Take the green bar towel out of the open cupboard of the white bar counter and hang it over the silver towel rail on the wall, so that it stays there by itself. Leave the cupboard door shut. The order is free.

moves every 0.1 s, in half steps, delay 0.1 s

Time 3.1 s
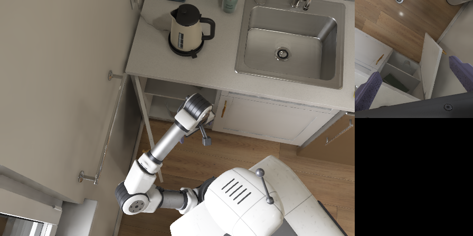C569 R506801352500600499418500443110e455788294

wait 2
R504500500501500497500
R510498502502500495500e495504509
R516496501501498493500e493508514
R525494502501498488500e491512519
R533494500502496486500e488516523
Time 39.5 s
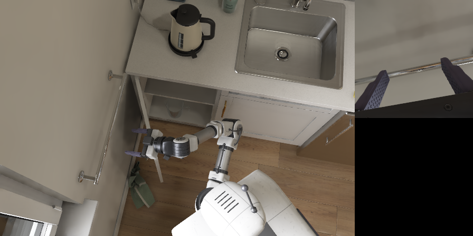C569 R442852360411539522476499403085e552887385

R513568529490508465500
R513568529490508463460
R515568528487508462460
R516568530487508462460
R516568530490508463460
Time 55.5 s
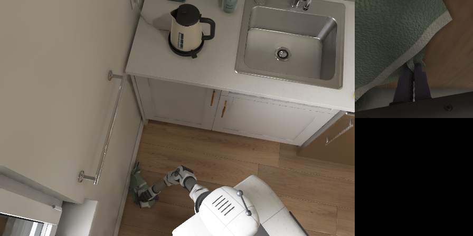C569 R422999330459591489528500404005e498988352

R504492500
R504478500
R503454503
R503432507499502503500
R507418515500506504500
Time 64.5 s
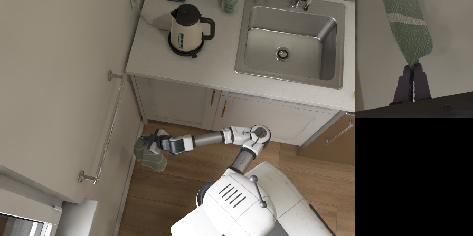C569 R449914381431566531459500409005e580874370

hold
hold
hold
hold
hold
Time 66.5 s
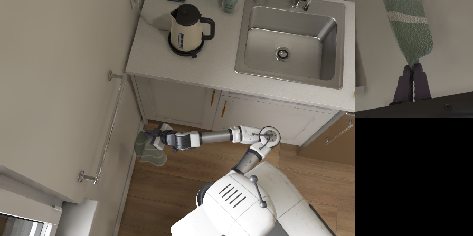C569 R453895382426559533459500409005e587864366

R515388509505498515500
R515388509505498515500
R514388507507500515500
R511386506507500515500
R509386505506498513500
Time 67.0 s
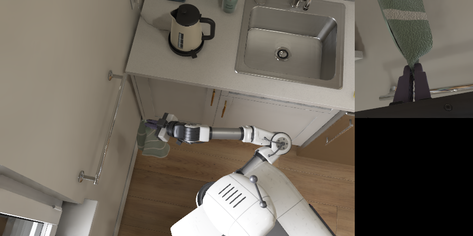C569 R457866384419547535460500408005e594853358

R507386506506498513500
R505386506507498515500
R503386503505498515500
R503388501505500515500
R498388501507500515500
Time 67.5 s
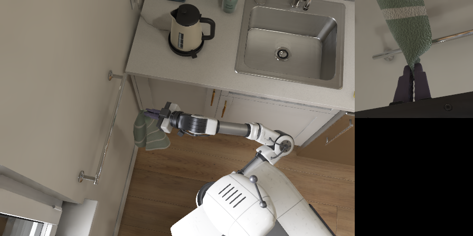C569 R459833386413535535462499408005e594847356

R496386502506498513500
R496384502504498514500
R496384500505498515500
R495386498507500515500
R495386498507500515500e477458506
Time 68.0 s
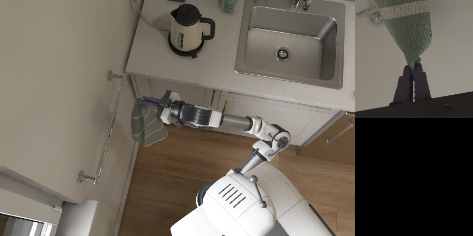C569 R458803386409523536463499407005e589839359

R497386499506500513500e474456505
R497386499506498513500e472458506
R496386500505498515500e468460506
R496386500505498515500e462460509
R496386500507500515500e449470523
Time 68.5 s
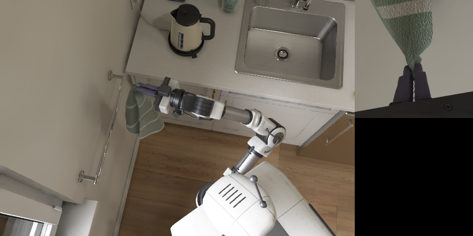C569 R457774386407510535464499407005e581827361

R497386499507500515500e443472528
R497386499504500514500e435474530
R495386498504498514500e435468521
R486390498507498515500e423466520
R474396501507500515500e414468519
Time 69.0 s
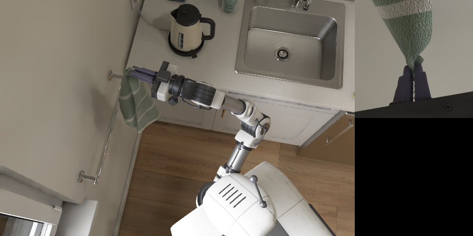C569 R456744386406498534466500406005e565819367

R455410503503500512500e404466516
R435426503502500510500e398468512
R421450505e395478511
R413470507e400486508
R411484508501502502500e401494506
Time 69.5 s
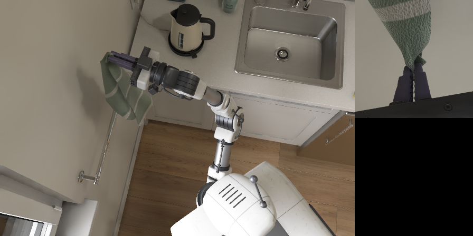C569 R440725387406490534466500406005e540811371

R414490504e416494499
R414494504501500502500e424494493
R421494505e425496490
R441496505e439500493
R461498502
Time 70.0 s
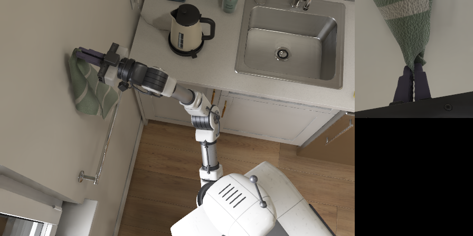C569 R418723388406490534466500406005e517809370

R485498500
hold
R500500500
hold
hold
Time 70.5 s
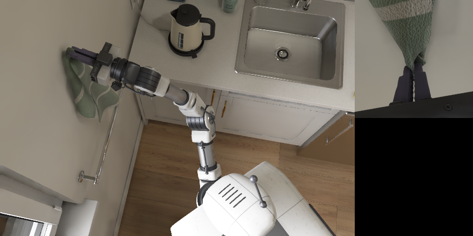C569 R415722388407489534466500406005e512808369

R500500500
hold
hold
hold
hold
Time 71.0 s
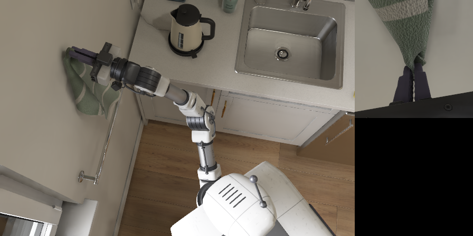C569 R415722388406489534466500406005e512808369

hold
hold
hold
hold
hold
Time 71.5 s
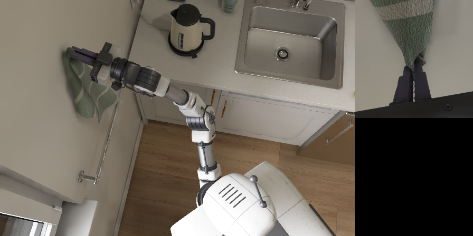C569 R415723388406490534466500406005e513808369

hold
hold
hold
hold
hold
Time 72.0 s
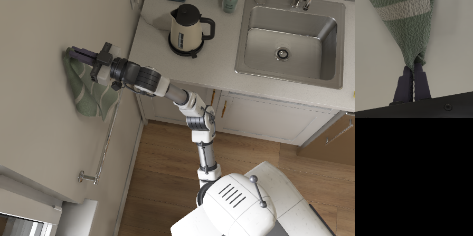C569 R415723388406490534466500406005e513808369

hold
hold
hold
hold
hold
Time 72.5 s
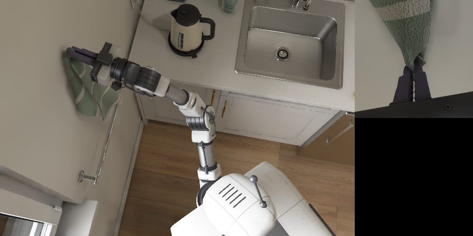C569 R415723388406490534466500406005e513808369

hold
hold
hold
hold
hold
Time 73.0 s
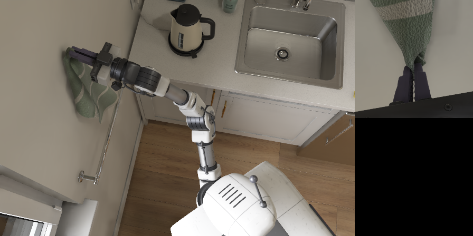C569 R415723388406490534466500406005e513808369

hold
hold
hold
hold
hold
